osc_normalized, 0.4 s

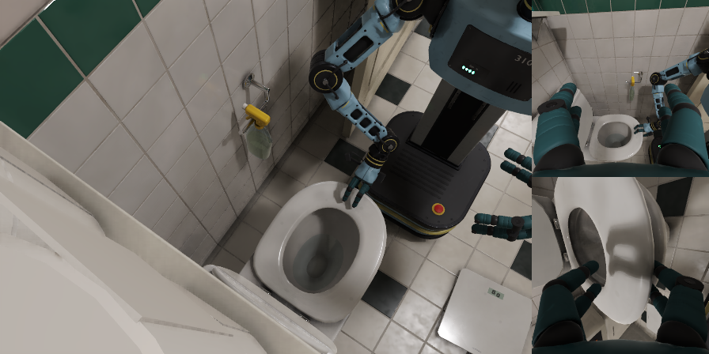R 357 -150 485, 69 -1 -72, -72 1 -69, 62, tips 19 -36 131, 19 43 131, -19 43 131, -19 -36 131. L 468 92 1141, 5 -96 -27, -100 -4 -5, 112, tips 19 66 131, 19 -66 131, -19 -66 131, -19 66 131. Camera 850 -42 1806, -27 -27 -92, -57 82 -8

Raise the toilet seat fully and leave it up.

[0.175, -0.004, 0.571, -0.005, 0.084, 0.003, 0.24, 0.000, 0.000, 0.000, 0.000, -0.028, -0.004, 0.000, -0.030, -0.002, 0.000, 0.000, 0.000, 0.001, 0.000, 0.000, 0.000, 0.000, 0.000, -1.00, 0.000, 0.000, 0.000, 0.000, 0.000, 0.000, 0.000, 0.000, 0.000, 0.000, 0.000, 0.000]
